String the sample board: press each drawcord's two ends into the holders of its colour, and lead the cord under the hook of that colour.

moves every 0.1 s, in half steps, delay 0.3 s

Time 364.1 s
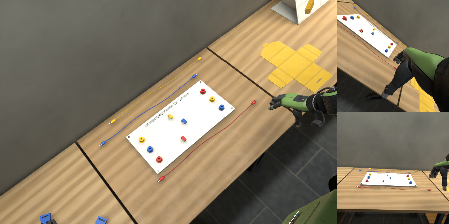C559 R593728380499600498428501569096t515488623i521606624m504606625r487607622e647624334

hold
Rm500498500
Ri498500500m500481499r500489501
Ri496500500m500456485r500458494
Ri495500500m502445462r502437467
Rm502459456r503449447
Ri498500500m502482469r502478457
Rr501496479
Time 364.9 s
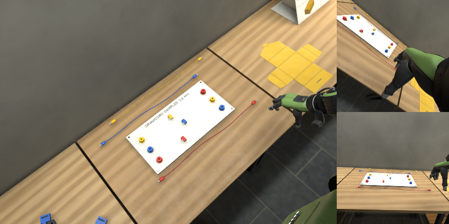C559 R593728380499600498428501569086t515488623i518605624m504572617r487577620e647624334

Rm500499494r500499493
Rm500500495r500500495
B500500502
B500500507
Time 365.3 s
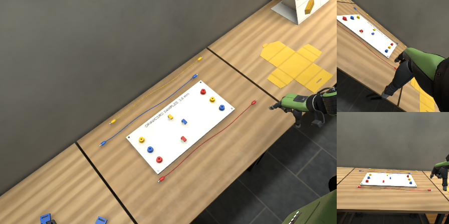C559 R593728380499600498428501569072t515488623i516605624m506543578r490539570e647624334

B500500514
B500500521
R497500501 B500500528
B500500534
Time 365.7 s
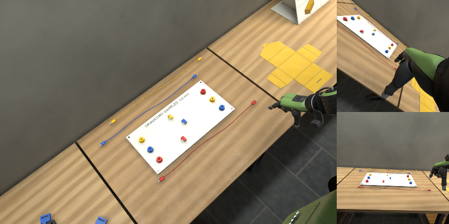C559 R591728380499600498427501568072t515488623i515605624m506543574r490540566e647624335

B500500540
R498498499 B500500546
B500500552
B500500557
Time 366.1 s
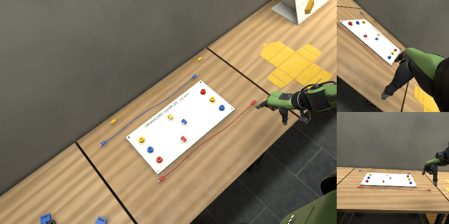C559 R579728382499600498421501561072t515488623i515605624m506543574r490540566e639625341

B500500562
B500500567
B500500571
B500500574
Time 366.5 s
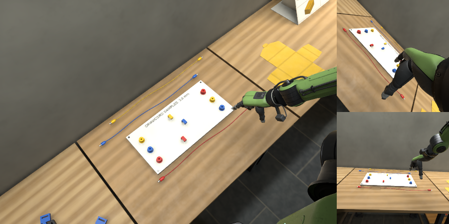C559 R552728383500600497411501545072t515488623i515605624m506543574r490540566e618624354

B500500576
B500500579
R499498498 B500500581
B500500583
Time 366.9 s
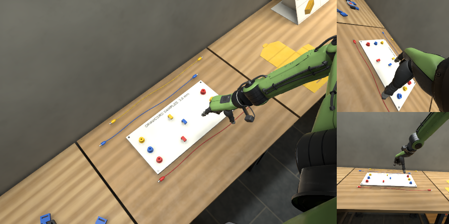C559 R522728377501600497403501524072t515488623i515605624m506543574r490540566e591624364

R499500498 B500500584
B500500584
B500500584
B500500583
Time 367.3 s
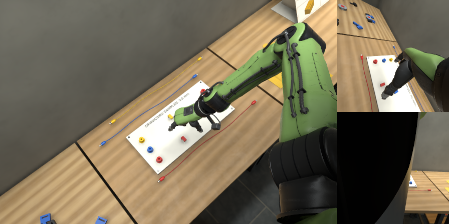C559 R490728362501600498400501499072t515488623i515605624m506543574r490540566e561624367

B500500582
B500500580
B500500577
B500500573
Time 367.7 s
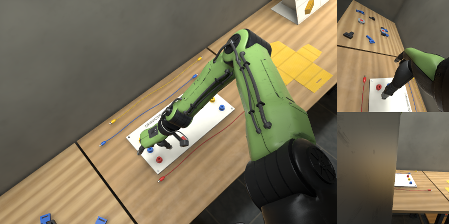C559 R465728343502600498403501477072t515488623i515605624m506543574r490540566e537624364

B500500570
B500500566
B500500561
B500500556
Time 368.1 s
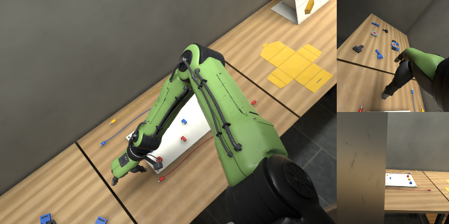C559 R443728314502600498412501453072t515488623i515605624m506543574r490540566e504624352

B500500551
B500500546
B500500539
B500500533
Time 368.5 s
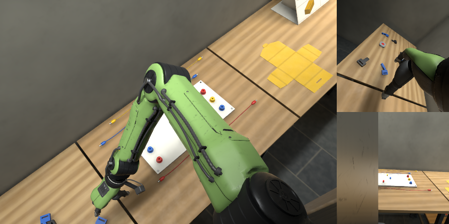C559 R433728295502600499420501440072t515488623i515605624m506543574r490540566e489624342

R501500503 B500500526
B500500520
B500500513
B500500506
